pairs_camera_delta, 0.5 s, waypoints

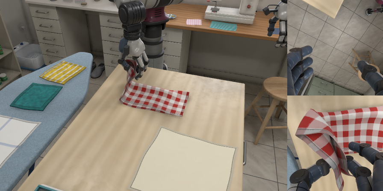R -48 -96 990, -4 78 63, 94 25 -24, 0, tips 0 -8 141, 23 33 146, 0 8 149, -23 32 146. L 547 -237 1033, 0 79 61, -10 -61 79, 83, tips 0 51 145, 23 -50 147, 0 -50 146, -23 -50 146. Camera 660, 0 -79 -61

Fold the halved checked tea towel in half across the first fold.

R: position x=+91 y=+24 z=-26 rotation rx=+0.7 ry=-0.4 rz=+2.3 thumb thumb_x=+0 thumb_y=+16 thumb_z=-9 index index_x=+0 index_y=+0 index_z=+0 middle middle_x=+0 middle_y=-20 middle_z=-9 ring ring_x=+0 ring_y=+0 ring_z=+0 | L: position x=+0 y=+0 z=+0 rotation rx=+0.0 ry=+0.0 rz=+0.0 grip=-1 thumb thumb_x=+0 thumb_y=+0 thumb_z=+0 index index_x=+0 index_y=+0 index_z=+0 middle middle_x=+0 middle_y=+0 middle_z=+0 ring ring_x=+0 ring_y=+0 ring_z=+0
